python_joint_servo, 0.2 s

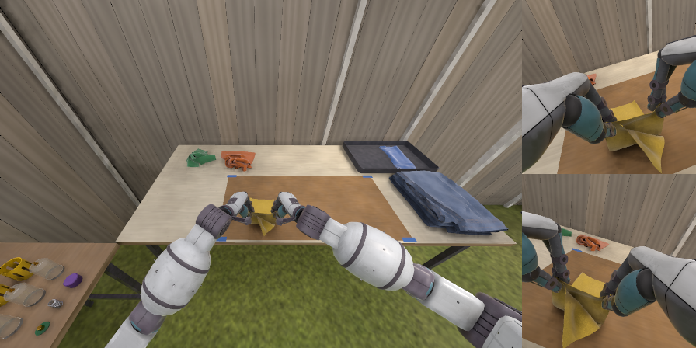R joints 30 44 -51 123 8 -57 72, 579 -65 914, 22 35 -91, 97 -1 23, 0, tips 21 47 154, 31 63 155, 6 62 154. L joints 13 22 -25 122 10 -63 41, 580 48 913, 21 -35 -91, -97 0 -23, 0, tips 20 -45 154, 30 -62 155, 6 -62 153. Torso joints 563. Base. Head 0 42. Camera 119 0 1550, 74 0 -67, 0 -100 0
right.servo_j([0.529, 0.767, -0.888, 2.138, 0.135, -0.998, 1.263])
right.gripper.move(0.000)
right.move_thumb(0.021, 0.047, 0.154)
right.move_index(0.031, 0.063, 0.155)
right.move_middle(0.006, 0.062, 0.154)
left.servo_j([0.220, 0.380, -0.439, 2.128, 0.168, -1.094, 0.713])
left.gripper.move(0.000)
left.move_thumb(0.020, -0.045, 0.154)
left.move_index(0.030, -0.062, 0.155)
left.move_middle(0.006, -0.062, 0.153)
torso.move(0.563)
base.move(0.000, 0.000, 0.000)
head.move(-0.001, 0.732)

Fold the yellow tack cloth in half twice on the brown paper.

right.servo_j([0.626, 0.763, -0.908, 2.103, 0.301, -1.067, 1.224])
right.move_thumb(0.024, 0.074, 0.143)
right.move_index(0.028, 0.044, 0.147)
right.move_middle(0.006, 0.054, 0.151)
left.servo_j([0.304, 0.371, -0.435, 2.092, 0.259, -1.217, 0.710])
left.move_thumb(0.024, -0.073, 0.143)
left.move_index(0.029, -0.044, 0.147)
left.move_middle(0.007, -0.057, 0.151)
head.move(-0.001, 0.731)
